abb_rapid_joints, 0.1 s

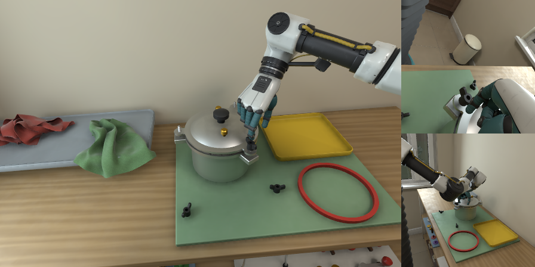R joints 14 49 83 85 -96 -82, 393 -429 942, 0 1 -100, 13 99 1, 33, tips 15 13 124, 16 78 125, 7 44 74, -10 40 66, -21 39 60. Torso joints 455. Base. Camera 233 46 1321, 46 -63 -62, -83 -56 -5
MoveAbsJ [14.5,49.0,83.0,85.2,-96.4,-82.3], vmax, fine, tool0;
g_MoveTo 33.0;
Set_thumb [14.9,12.8,124.0];
Set_index [15.7,78.1,125.3];
Set_middle [6.5,43.5,74.4];
Set_ring [-9.6,39.9,65.7];
Set_little [-20.9,39.1,59.9];
Set_torso [454.9];
Set_base [0.0,0.0,0.0];

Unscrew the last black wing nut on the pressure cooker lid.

MoveAbsJ [15.6,46.4,84.3,82.5,-97.1,-80.3], vmax, fine, tool0;
g_MoveTo 33.4;
Set_thumb [14.8,12.9,124.0];
Set_index [15.2,78.7,125.3];
Set_middle [6.5,43.6,73.7];
Set_ring [-9.7,40.0,65.6];
Set_little [-20.7,39.1,60.0];
Set_base [0.1,0.1,0.0];
